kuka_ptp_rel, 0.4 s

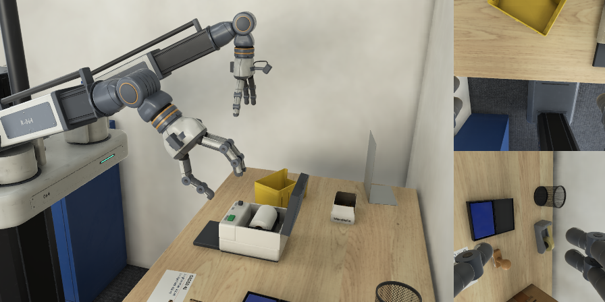R joints 11 109 69 9 -64 -11, 679 -254 285, 71 1 -71, 71 0 71, 70, tips 0 -44 145, 12 43 147, -12 43 147. L joints 9 116 162 0 -115 81, 571 249 307, 0 0 -100, 0 -100 0, 126, tips 0 75 145, 12 -74 147, -12 -74 147. Torso joints 691. Camera 937 -991 632, -30 89 -34, 95 32 0

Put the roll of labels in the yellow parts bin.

R: PTP_REL {A1 3.99, A2 -0.09, A3 -3.6, A4 3.03, A5 -0.59, A6 -4.12}
R: GRIP(70.1)
